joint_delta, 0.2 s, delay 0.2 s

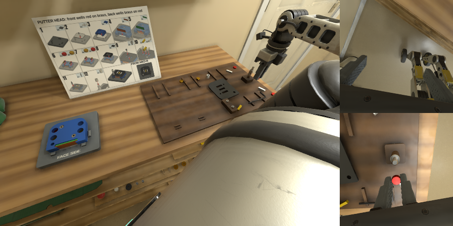R joints 100 111 -104 76 -92 85 -22, 194 -683 66, 0 0 -100, -20 -98 0, 16. L joints 105 83 -81 125 -75 108 -140, 310 342 224, 0 0 -100, -7 -100 0, 110. Torso joints 417. Base. Head -44 51. Camera 95 -53 434, 45 -43 -78, -69 -72 0

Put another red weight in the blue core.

R477505513700490503707484 L499501499501498497499500 T502 B500500500 E501499
